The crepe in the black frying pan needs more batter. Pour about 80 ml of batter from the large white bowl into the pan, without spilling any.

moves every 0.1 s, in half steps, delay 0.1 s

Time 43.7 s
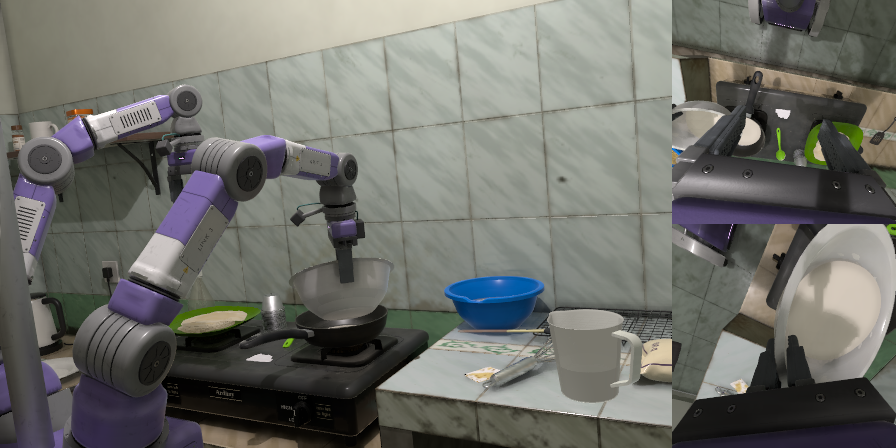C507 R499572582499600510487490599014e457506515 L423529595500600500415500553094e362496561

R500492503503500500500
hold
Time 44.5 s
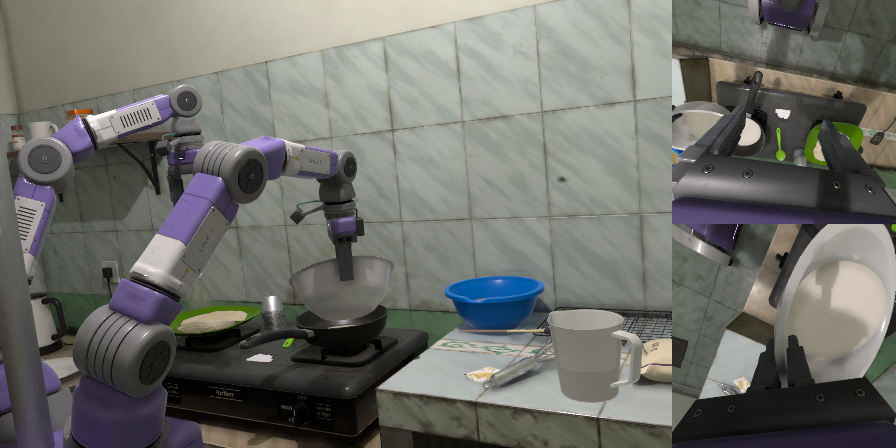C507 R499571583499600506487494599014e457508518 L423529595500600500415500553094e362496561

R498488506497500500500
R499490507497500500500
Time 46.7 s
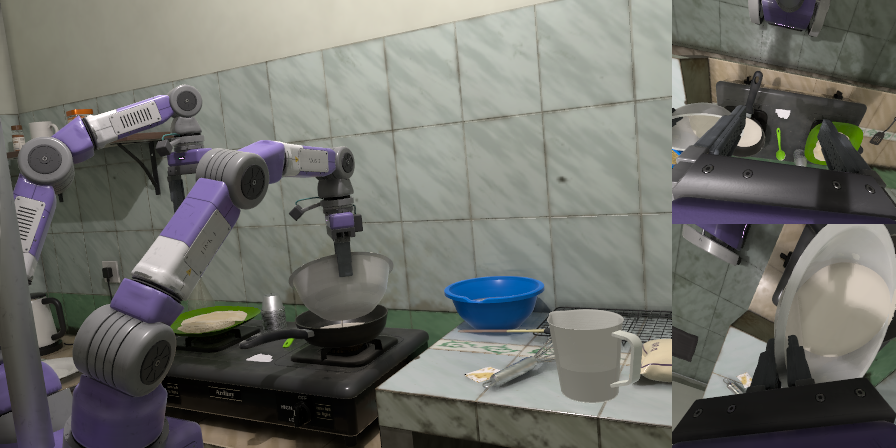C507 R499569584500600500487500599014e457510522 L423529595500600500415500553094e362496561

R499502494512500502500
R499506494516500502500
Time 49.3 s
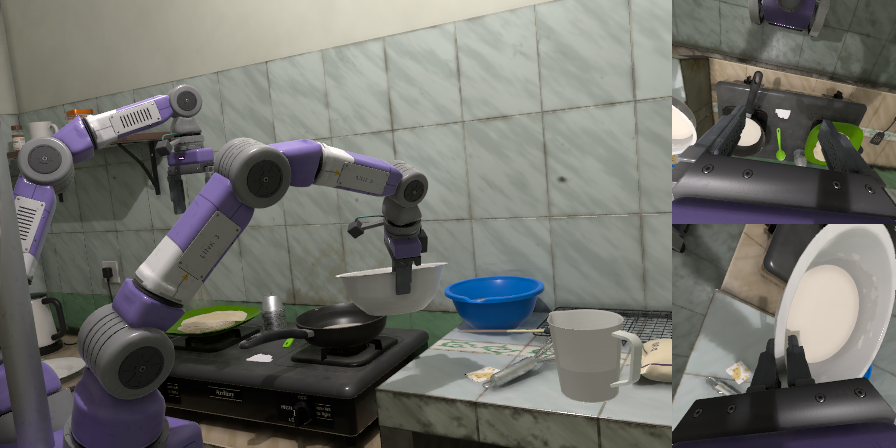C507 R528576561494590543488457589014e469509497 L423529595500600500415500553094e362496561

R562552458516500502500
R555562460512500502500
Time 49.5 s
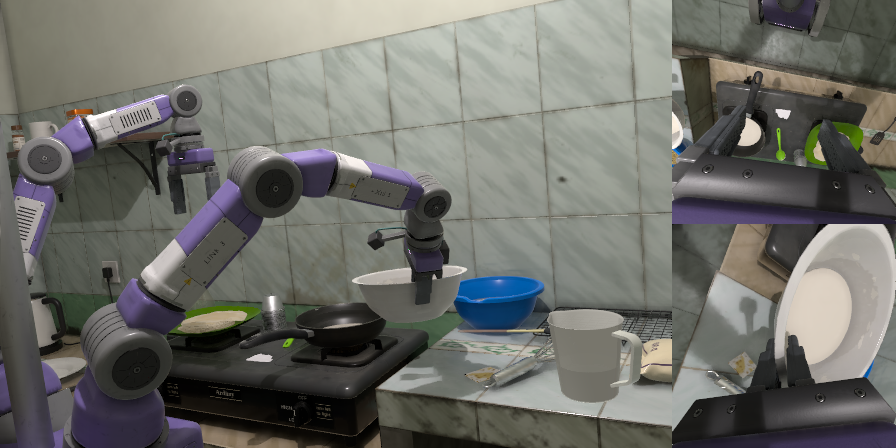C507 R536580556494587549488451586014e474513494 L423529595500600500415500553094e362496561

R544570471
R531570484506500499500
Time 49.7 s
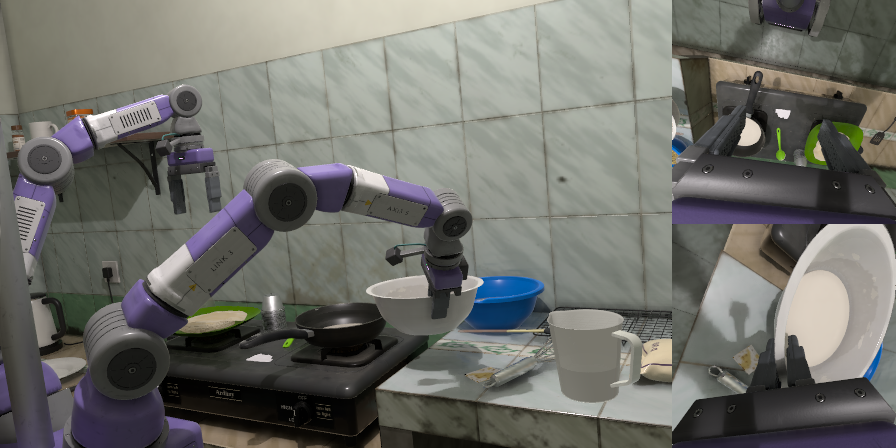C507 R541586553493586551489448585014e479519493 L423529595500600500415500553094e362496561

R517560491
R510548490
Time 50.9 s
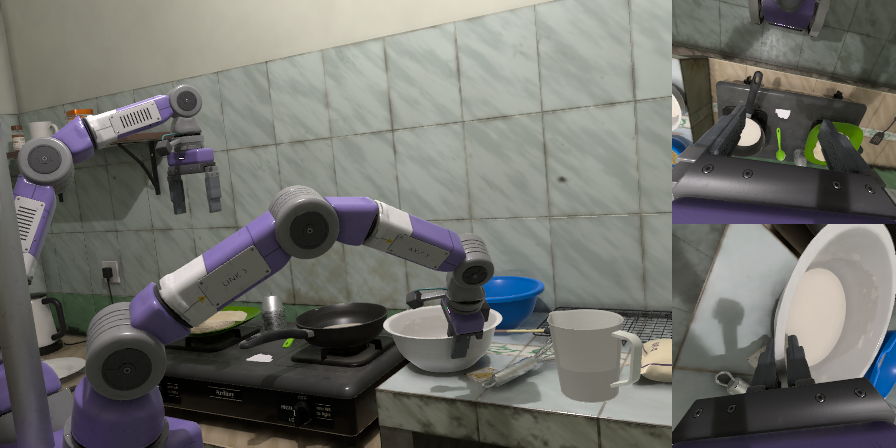C507 R548604548493584554488445583014e486528493 L423529595500600500415500553094e362496561

R498496499
hold
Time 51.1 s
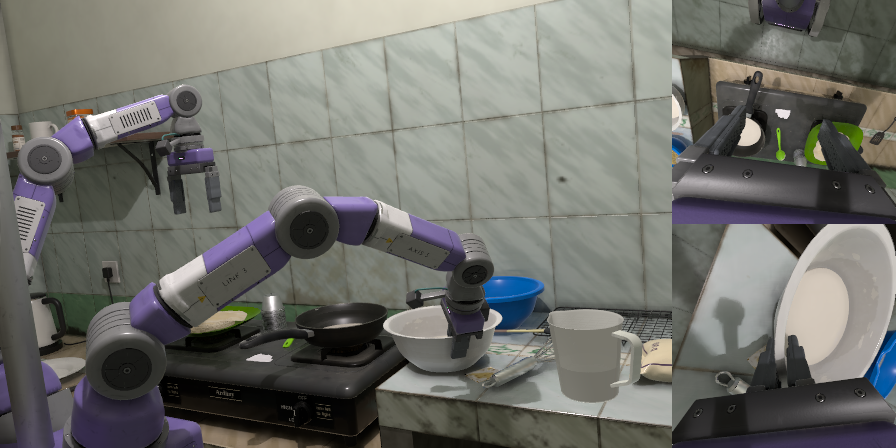C507 R548604548493584554488446583014e486528493 L423529595500600500415500553094e362496561

hold
hold
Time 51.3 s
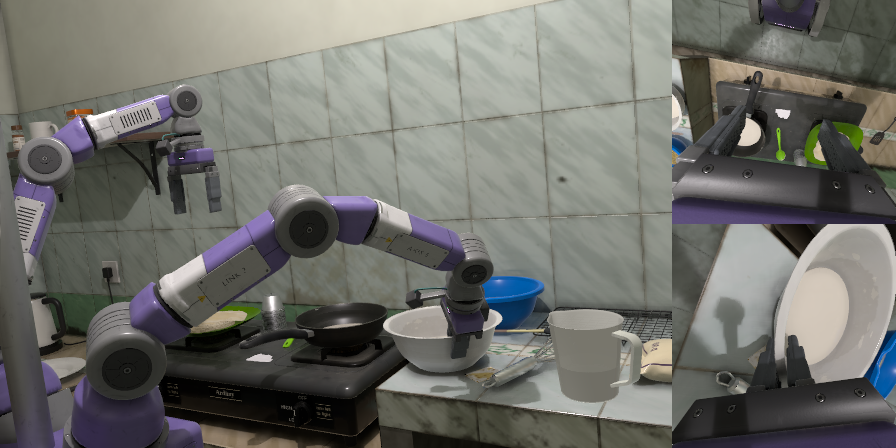C507 R547604548493584554488446583014e486528493 L423529595500600500415500553094e362496561

R502500501500500500516
hold
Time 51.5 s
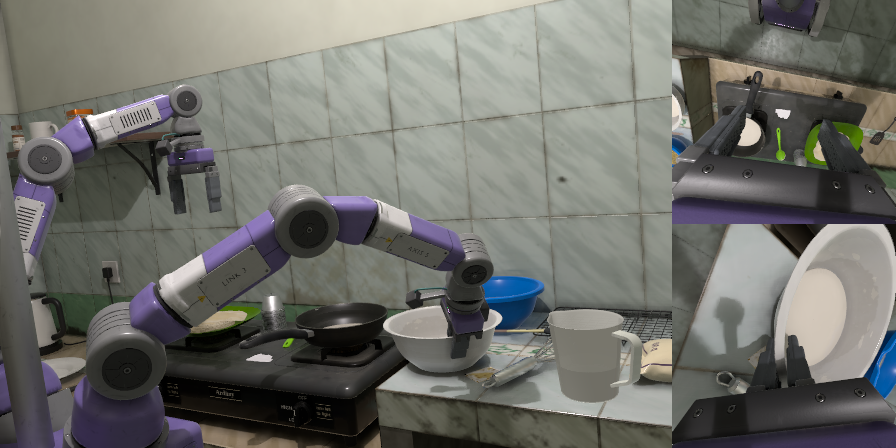C507 R547604548493584554488446583014e486528493 L423529595500600500415500553094e362496561

hold
hold
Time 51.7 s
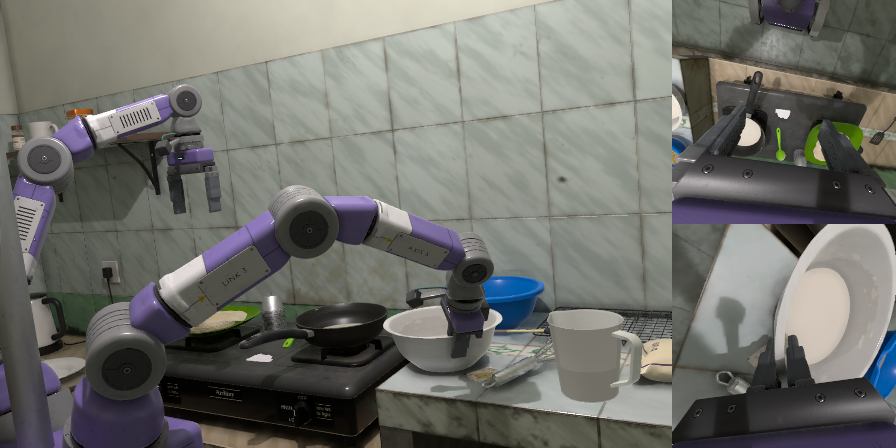C507 R548604548493584553488446584014e486528493 L423529595500600500415500553094e362496561

hold
R498500499
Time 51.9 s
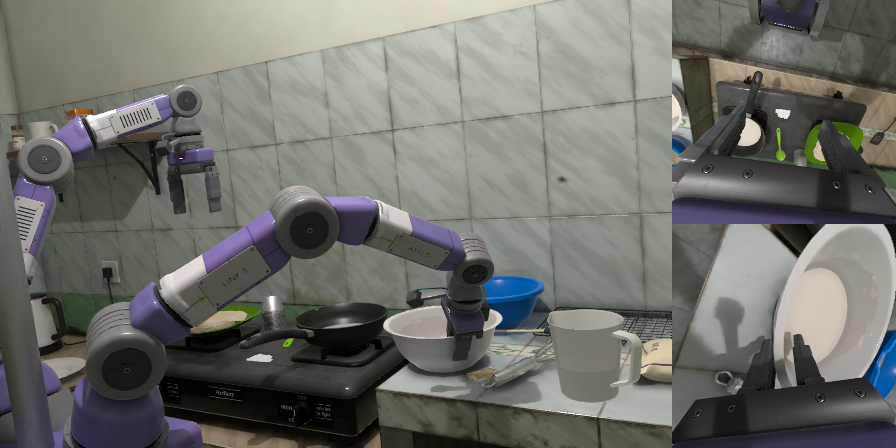C507 R548604548493584554488446583026e486529493 L423529595500600500415500553094e362496561

R498498499500500500515
R501490493497500500500
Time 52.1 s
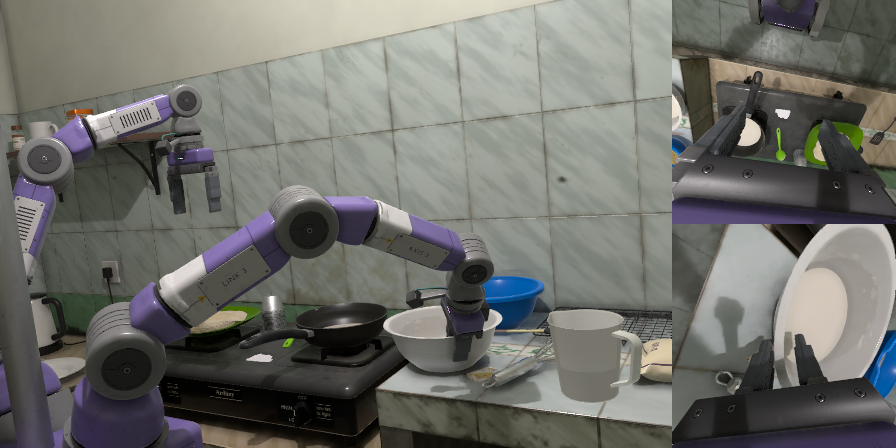C507 R548604548493584554488446583030e486528493 L423529595500600500415500553094e362496561

R502476484
R503454474
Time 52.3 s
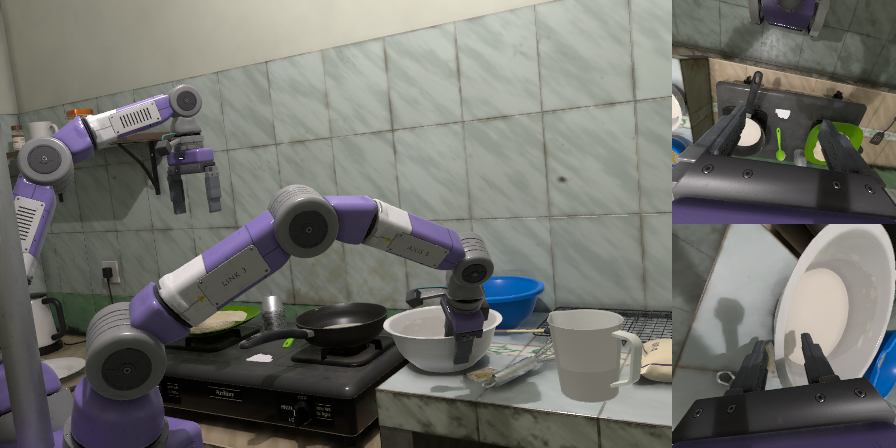C507 R548603548493584553488446584045e485528493 L423529595500600500415500553094e362496561

R505434465500500500505
R506422461
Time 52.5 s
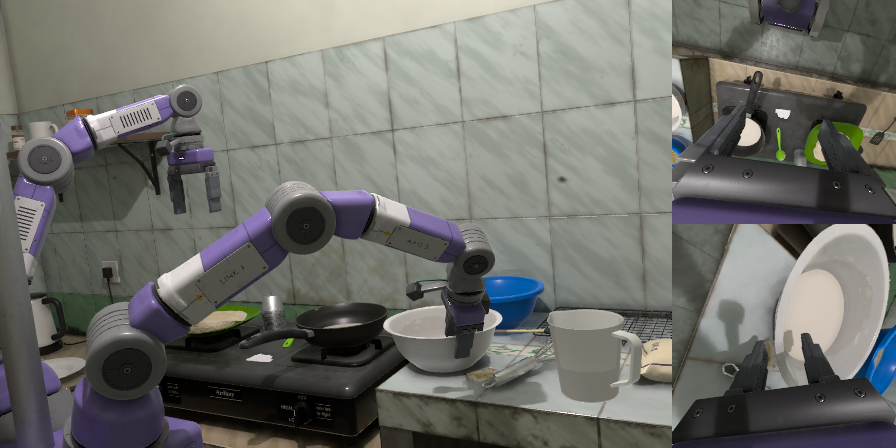C507 R548599545493585553488447584045e484526491 L423529595500600500415500553094e362496561

R504418463500500500537
R504416470
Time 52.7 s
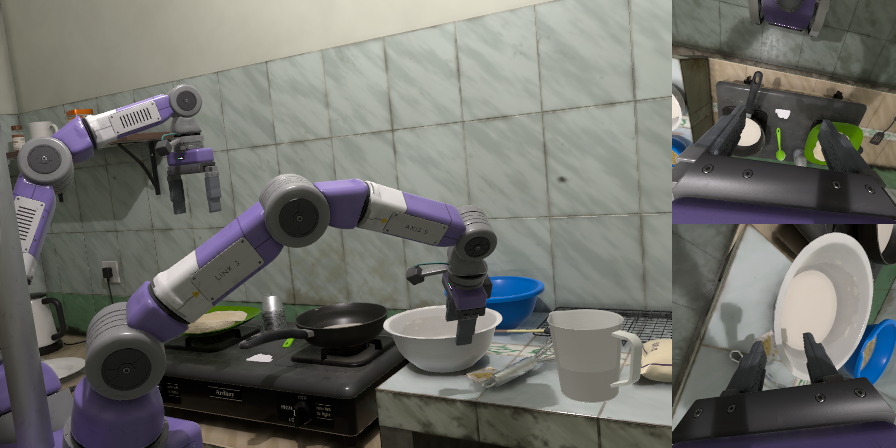C507 R548590541493585553488447584050e483523489 L423529595500600500415500553094e362496561

R503422477499500502530
R502440484
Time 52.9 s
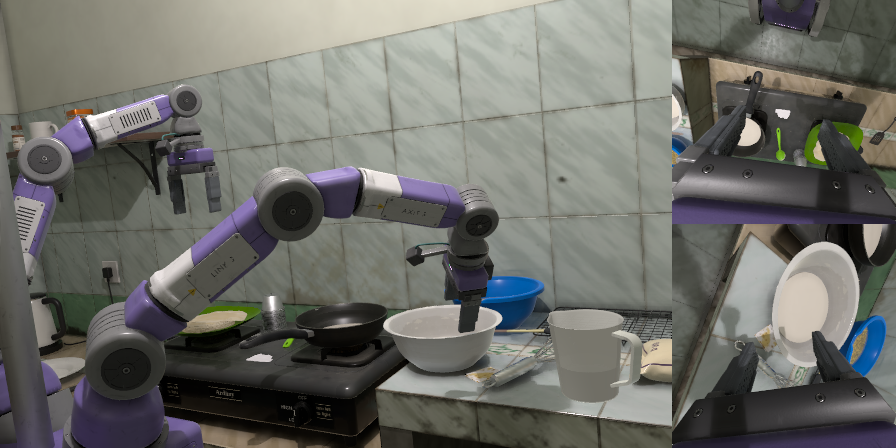C507 R549583538493585553488447584071e481520488 L423529595500600500415500553094e362496561

R502460494
R501482498
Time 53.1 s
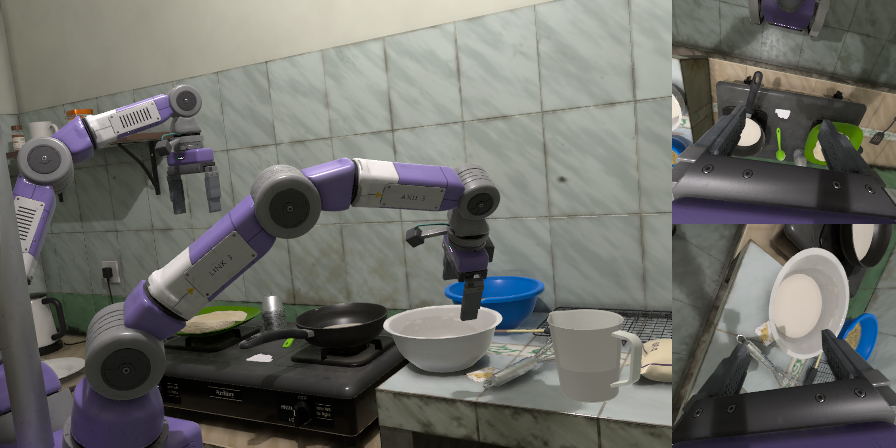C507 R549574535493585552489447584094e481520487 L423529595500600500415500553094e362496561

R500496500
hold
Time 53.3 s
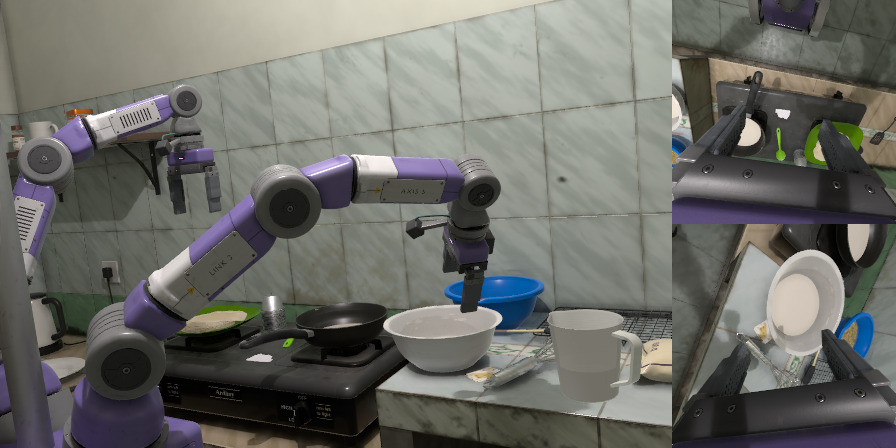C507 R549571535493585552489447584094e481520487 L423529595500600500415500553094e362496561

hold
hold
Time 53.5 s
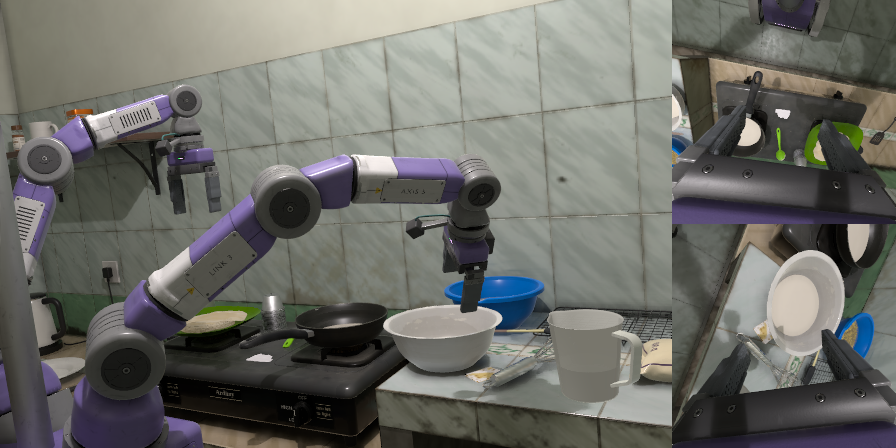C507 R549571535493585552489447584094e481520487 L423529595500600500415500553094e362496561

hold
hold
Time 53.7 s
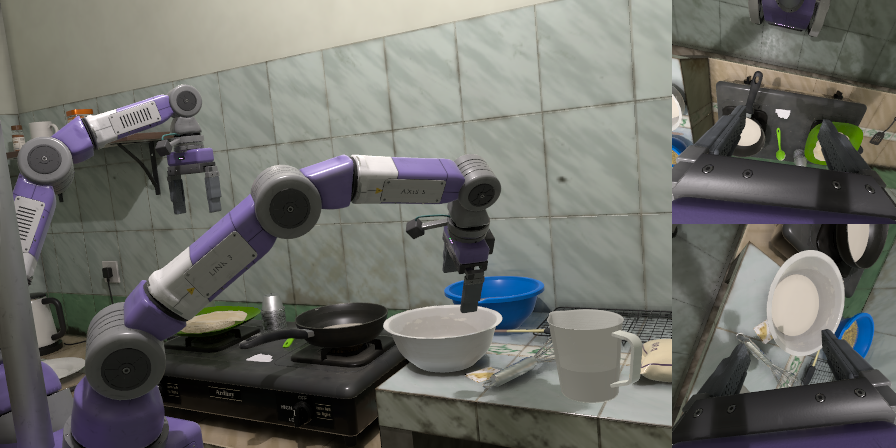C507 R549571535493585552489447584094e481520487 L423529595500600500415500553094e362496561

hold
hold
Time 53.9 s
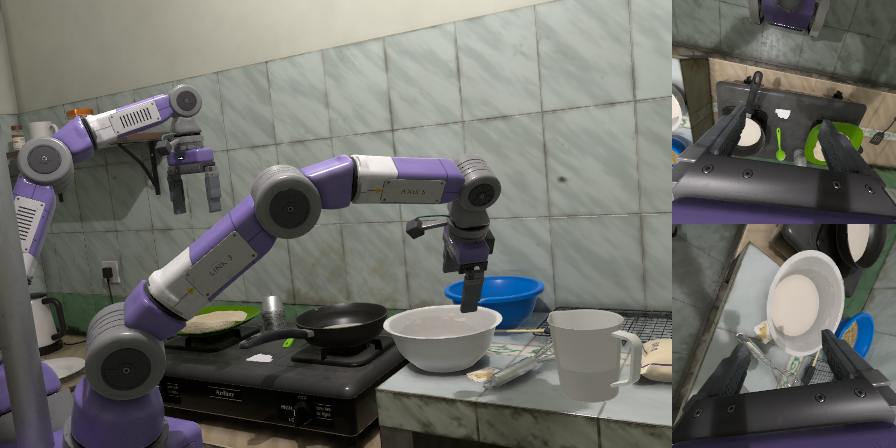C507 R549571535493585552489447584094e481520488 L423529595500600500415500553094e362496561

hold
hold
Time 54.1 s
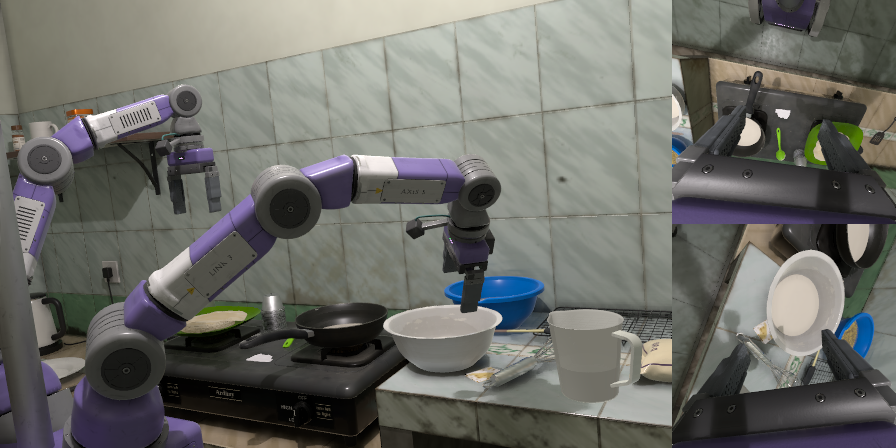C507 R549572535493585552489447584094e481520488 L423529595500600500415500553094e362496561

hold
hold
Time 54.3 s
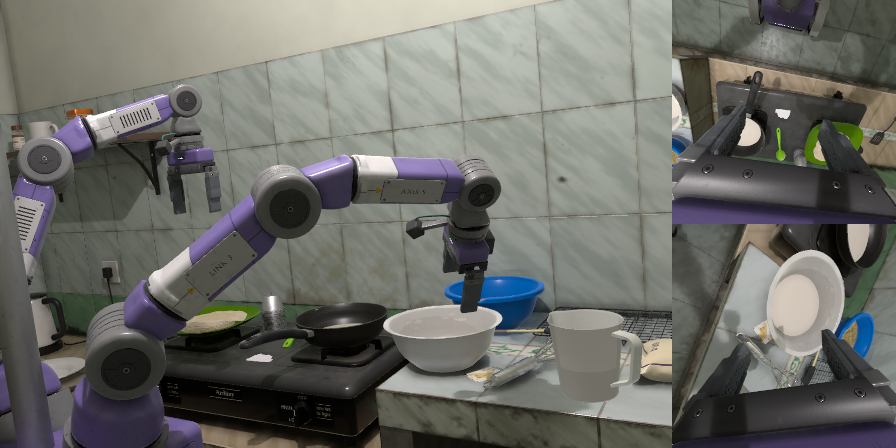C507 R549572535493585552489447584094e481520488 L423529595500600500415500553094e362496561

hold
hold
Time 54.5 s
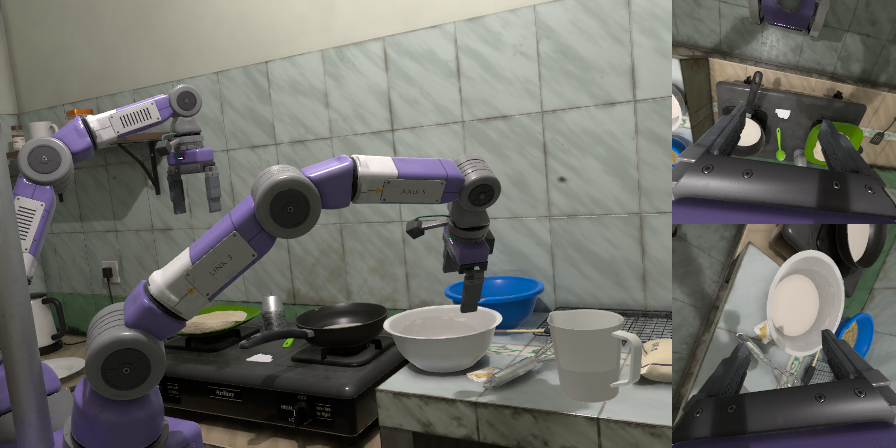C507 R549572535493585552489447584094e481520488 L423529595500600500415500553094e362496561

hold
hold
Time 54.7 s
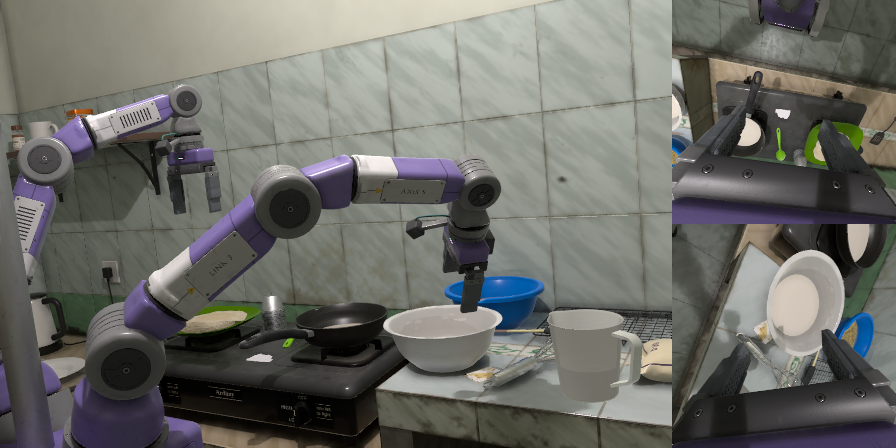C507 R549572535493585552489447584094e481520488 L423529595500600500415500553094e362496561

done
